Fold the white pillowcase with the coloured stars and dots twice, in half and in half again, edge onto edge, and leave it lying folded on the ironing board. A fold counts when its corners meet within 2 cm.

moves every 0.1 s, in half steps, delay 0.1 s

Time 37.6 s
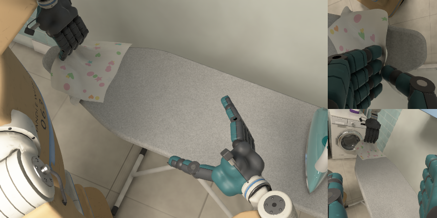C559 R537758383453534581574465558156t500404681i543593684m514593684r486593684l457593684e496757295 L433821500522596484422527556000t500511677i543489682m514489682r486489682l457489682e344728491

L500496497500500500500
L500496497
hold
hold
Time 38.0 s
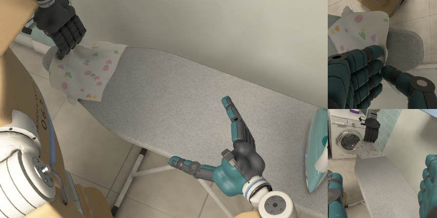C559 R538758383453534581574465558156t500404681i543593684m514593684r486593684l457593684e496757295 L433820501522596484422528556000t500511677i543489682m514489682r486489682l457489682e343727491

hold
hold
hold
L512474491505500506500
L524450485509500512500
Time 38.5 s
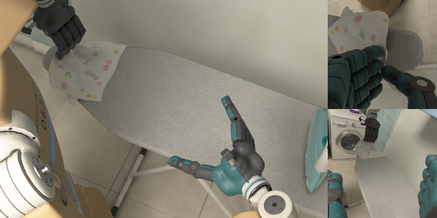C559 R537758383453534581574465558156t500404681i543593684m514593684r486593684l457593684e496757295 L433820500522596484422527556000t500511677i543489682m514489682r486489682l457489682e344727492

L530440483512500514500
L530444483511500516500
L534446481507496510500
L536448479505492506500
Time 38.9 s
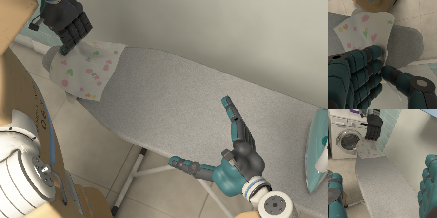C559 R538758383453534581574465558156t500404681i543593684m514593684r486593684l457593684e496757295 L439810498513599491420516558000t500511677i543489682m514489682r486489682l457489682e349729495

L537452480504490505500
L540454477502490507500
L542454477502492507500
L538458479504492505500
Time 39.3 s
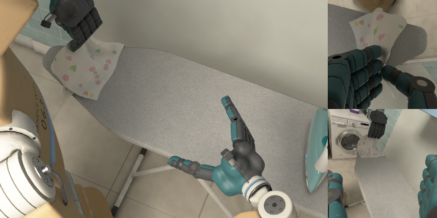C559 R537758383453534581574465558156t500404681i543593684m514593684r486593684l457593684e496757295 L447800494508600495416510553000t500511677i543489682m514489682r486489682l457489682e359736497

L524472485
hold
hold
hold
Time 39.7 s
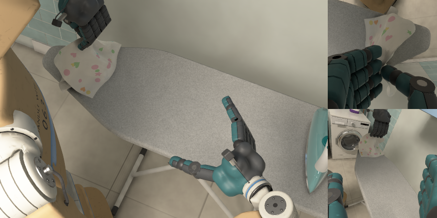C559 R538758383453534581574465558156t500404681i543593684m514593684r486593684l457593684e496757295 L453794491506600497413507550000t500511677i543489682m514489682r486489682l457489682e367743496

hold
hold
L502496497
hold
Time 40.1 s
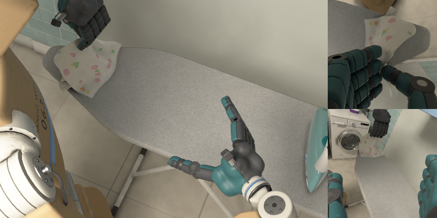C559 R537758383453534581574465558156t500404681i543593684m514593684r486593684l457593684e496757295 L453795492506600497414507550000t500511677i543489682m514489682r486489682l457489682e368744496

hold
L497498498
hold
hold
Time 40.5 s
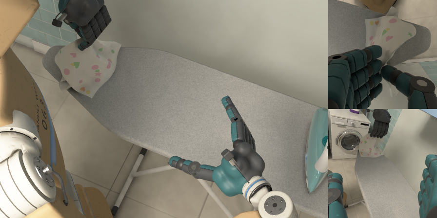C559 R537758383453534581574465558156t500404681i543593684m514593684r486593684l457593684e496757295 L453795491506600497414507550000t500511677i543489682m514489682r486489682l457489682e368744496

hold
hold
hold
hold
hold
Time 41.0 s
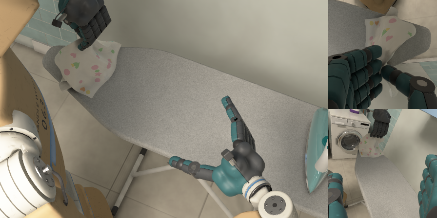C559 R537758383453534581574465558156t500404681i543593684m514593684r486593684l457593684e496757295 L453795491506600497414507550000t500511677i543489682m514489682r486489682l457489682e368744496

L510466493498494496500
L522436487496490492500
L529424484496490489500
L533432482494490488500
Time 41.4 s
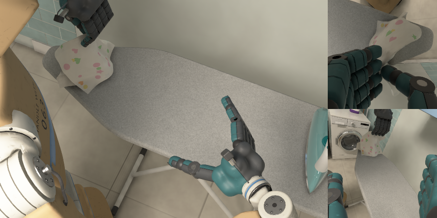C559 R537758383453534581574465558156t500404681i543593684m514593684r486593684l457593684e496757295 L457785490511599495411512545000t500511677i543489682m514489682r486489682l457489682e370735503

L541440478492490487500
L549450474492494487500
L558466469492498484500
L562480467493500482500
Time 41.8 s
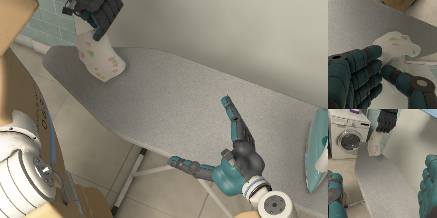C559 R537758383453534581574465558156t500404681i543593684m514593684r486593684l457593684e496757295 L468775485521597491411523539000t500511677i543489682m514489682r486489682l457489682e377734506

L565486466493500482500
L565488466492500481500
L565490466492500484500
L565490466494500485500
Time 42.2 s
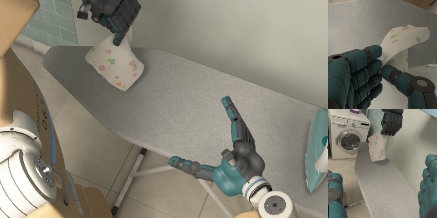C559 R537758383453534581574465558156t500404681i543593684m514593684r486593684l457593684e496757294 L483773478533593485415536538000t500511677i543489682m514489682r486489682l457489682e388748499

L568492466497500488500
L567496467498500493500
L568496466498500496500
L566496465498500496500
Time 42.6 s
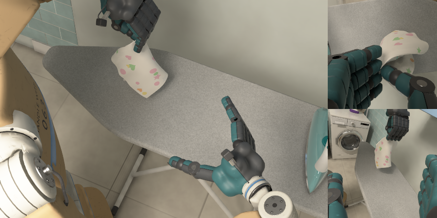C559 R537758383453534581574465558156t500404681i543593684m514593684r486593684l457593684e496757294 L497773472538591483417542537000t500511677i543489682m514489682r486489682l457489682e402758489

L566496465499500494500
L565496466
L565496466499498494500
L566496469m500503500
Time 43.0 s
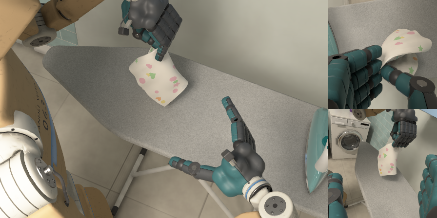C559 R538758383453534581574465558156t500404681i543593684m514593684r486593684l457593684e496757294 L514772464541589481418545536000t500511677i543489682m514489682r486489682l457489682e424766470

L559496471r500503500
L551496475
L544496481t500496499i500503500l500503500
L538496483502500501500i500503499l500503499
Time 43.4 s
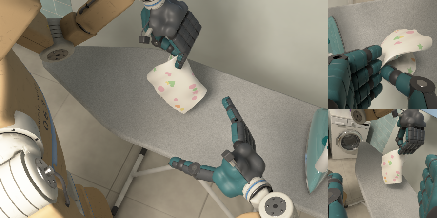C559 R538758383453534581574465557156t500404681i543593684m514593684r486593684l457593684e496757294 L525772459542589481418546536000t500511678i543489683m514489683r486489683l457489683e434766462

L535496483m500503499r500503499
L535496483502500501500t500495498i500503499m500503499r500503499l500503499
L520496490502500501500
hold
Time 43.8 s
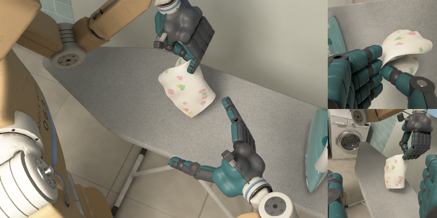C559 R538758382453534581574465557156t500404681i543593684m514593684r486593684l457593684e496757294 L534772455540590482418544537000t500511678i543490683m514490683r486490683l457490683e444764455

hold
hold
L496498502
hold
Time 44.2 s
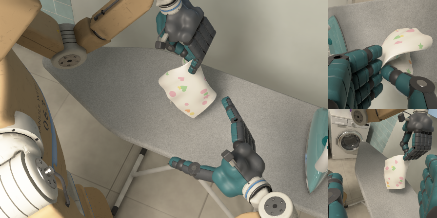C559 R537758383453534581574465557156t500404681i543593684m514593684r486593684l457593684e496757294 L534772455540590482418544536000t500511678i543490683m514490683r486490683l457490683e443764455

L498498503
hold
hold
hold
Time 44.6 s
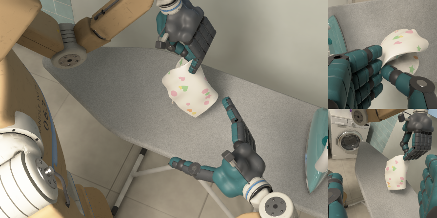C559 R538758382453534581574465557156t500404681i543593684m514593684r486593684l457593684e496757294 L534772456540590482418544536000t500511678i543490683m514490683r486490683l457490683e443764455

hold
L496498502
hold
hold
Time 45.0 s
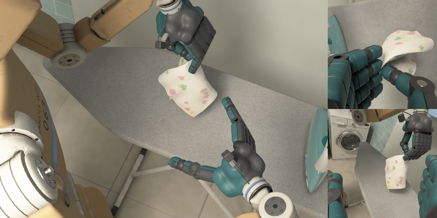C559 R538758383453534581574465557156t500404681i543593684m514593684r486593684l457593684e496757294 L534772456540590482418544536000t500511678i543490683m514490683r486490683l457490683e443764456

hold
hold
hold
hold
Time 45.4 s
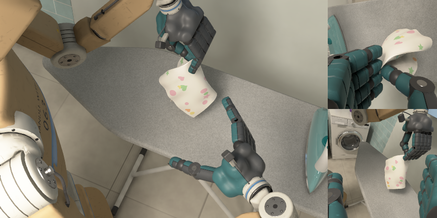C559 R538758383453534581574465557156t500404681i543593684m514593684r486593684l457593684e496757294 L534773456540590482418544536000t500511678i543490683m514490683r486490683l457490683e443764456

hold
hold
hold
hold
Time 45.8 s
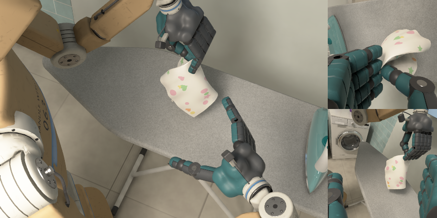C559 R538758383453534581574465557156t500404681i543593684m514593684r486593684l457593684e496757294 L534773456540590482418544536000t500511678i543490683m514490683r486490683l457490683e443764456

hold
hold
hold
hold
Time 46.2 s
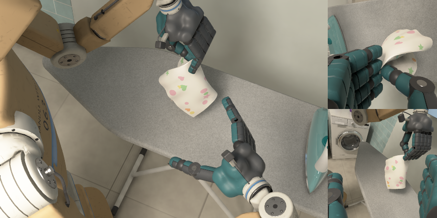C559 R538758383453534581574465557156t500404681i543593684m514593684r486593684l457593684e496757294 L534773456540590482418544536000t500511678i543490683m514490683r486490683l457490683e443764456

hold
hold
hold
hold
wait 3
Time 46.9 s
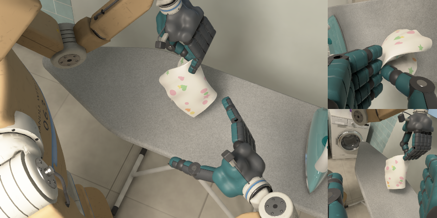C559 R538758383453534581574465557156t500404681i543593684m514593684r486593684l457593684e496757294 L534773456540590482418544536000t500511678i543490683m514490683r486490683l457490683e443764456

hold
L497496500500498500500
L497496500496490502500
L497496500492482504500
L496498502489476504500
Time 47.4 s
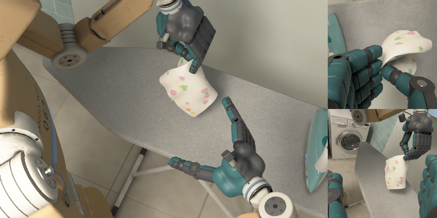C559 R538758382453534581574465557156t500404681i543593684m514593684r486593684l457593684e496757294 L534772456540590483415543529000t500511678i543490683m514490683r486490683l457490683e444764455

L496498502486472505500
L496498502485466506500
L497496500482462507500
L496496499480456507500
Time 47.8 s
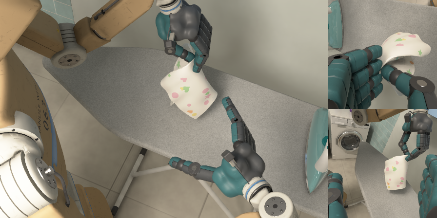C559 R538758383453534581574465557156t500404681i543593684m514593684r486593684l457593684e496757294 L534773456540590482409541502000t500511678i543490683m514490683r486490683l457490683e443764455

L496496502478448509500
L496498502474442511500
L497498500470436513500
L497498500468428513500
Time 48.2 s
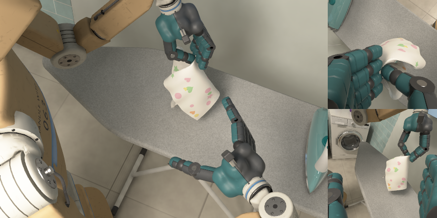C559 R538758382453534581574465557156t500404681i543593684m514593684r486593684l457593684e496757294 L534772456540590483413532463000t500511678i543490683m514490683r486490683l457490683e443764455

L497496500466424515500
L497496500464420515500
L496496502464418515500
L496498502462416517500
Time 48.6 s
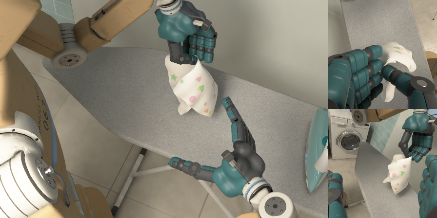C559 R538758382453534581574465557156t500404681i543593684m514593684r486593684l457593684e496757294 L534772456540590483454503411000t500511678i543490683m514490683r486490683l457490683e443764455

L496498502462416517500
L497496500464416515500
L497496500465420514500
L496496499466426515500
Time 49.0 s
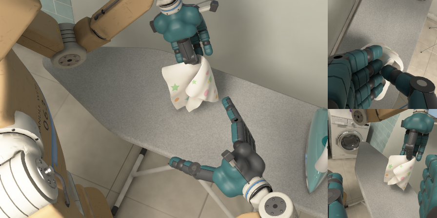C559 R538758383453534581574465557156t500404681i543593684m514593684r486593684l457593684e496757294 L534772456540590483514475404000t500511678i543490683m514490683r486490683l457490683e443764455

L496498502469432514500
L496496502473438512500
L496496502476444509500
L497496500478452509500
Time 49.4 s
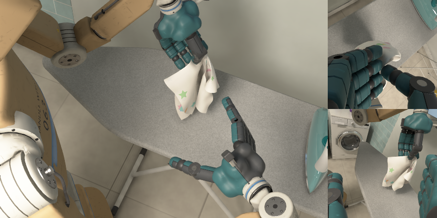C559 R538758383453534581574465557156t500404681i543593684m514593684r486593684l457593684e496757294 L534772456540590482558460429000t500511678i543490683m514490683r486490683l457490683e443764456

L497498500481458508500
L497498500485466506500
L497498500486470505500
L496496502488474506500
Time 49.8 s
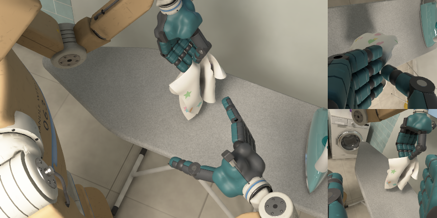C559 R538758382453534581574465557156t500404681i543593684m514593684r486593684l457593684e496757294 L534773456540590482577457453000t500511678i543490683m514490683r486490683l457490683e443764455

L496496502489478504500
L497496500494488501500
hold
L496498502500500500500
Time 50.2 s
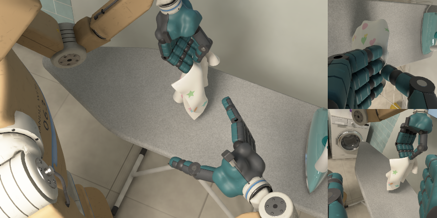C559 R538758383453534581574465557156t500404681i543593684m514593684r486593684l457593684e496757294 L534772456540590482582456463000t500511678i543490683m514490683r486490683l457490683e443764456

L496498502
hold
hold
hold
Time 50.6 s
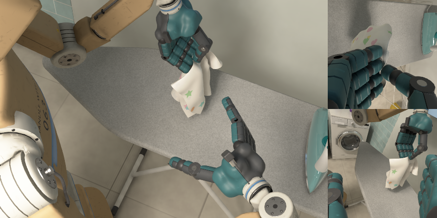C559 R538758383453534581574465557156t500404681i543593684m514593684r486593684l457593684e496757294 L534773456540590482582456463000t500511678i543490683m514490683r486490683l457490683e443764456

hold
hold
hold
L516500489498498496500
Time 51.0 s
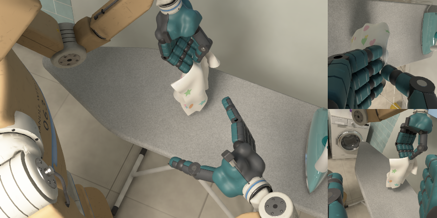C559 R538758382453534581574465557156t500404681i543593684m514593684r486593684l457593684e496757294 L534773456540590482582456463000t500511678i543490683m514490683r486490683l457490683e443764456

L536502479496498492500
L546504472496500489500
L542506474496500489500
L522518484496500489500
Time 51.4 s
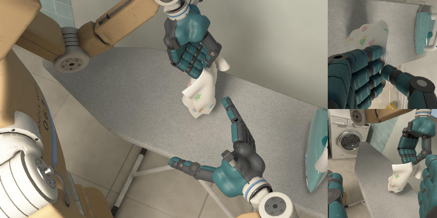C559 R538758382453534581574465557156t500404681i543593684m514593684r486593684l457593684e496757294 L542774451545587480580451465000t500511678i543490683m514490683r486490683l457490683e446764452

L501530496497500490500
L477538508498500493500m500503499
L464536515498500493500
L458536519
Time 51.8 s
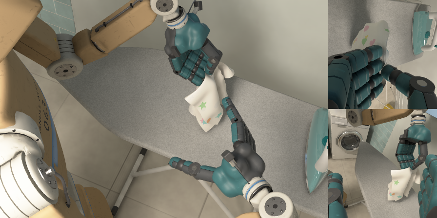C559 R538758383453534581574465557156t500404681i543593684m514593684r486593684l457593684e496757294 L541782451550584478577445466000t500511678i543490683m514490683r486490683l457490683e438768449

L460536517498500496500
L458538519
L457538521
L456538519
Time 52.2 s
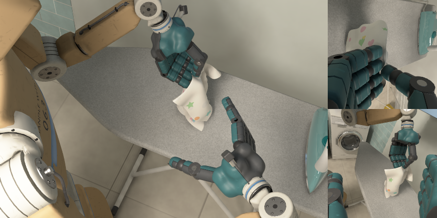C559 R538758382453534581574465557156t500404681i543593684m514593684r486593684l457593684e496757294 L532790455551583477576444467000t500511678i543490683m514490683r486490683l457490683e427772450

L454538521
L453538523
L454538521
L454540521r500503499
